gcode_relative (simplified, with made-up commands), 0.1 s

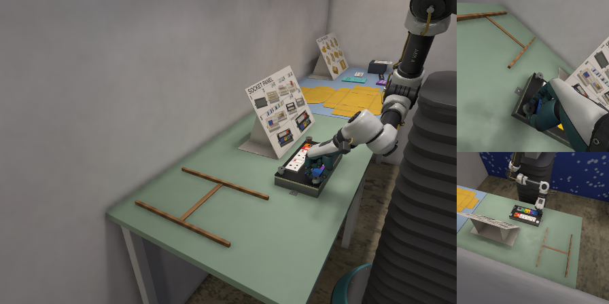R 187 -364 64, 0 -1 -100, 5 -100 1, 8, tips 12 30 123, 15 62 125, 6 45 62, -10 43 56, -22 42 51. Base. Camera 963 -96 599, -69 -54 -48, -60 80 -4

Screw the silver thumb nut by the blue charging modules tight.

G91 G1 X0.0 Y0.0 Z0.0 A0.0 B0.0 C0.0 S0.0
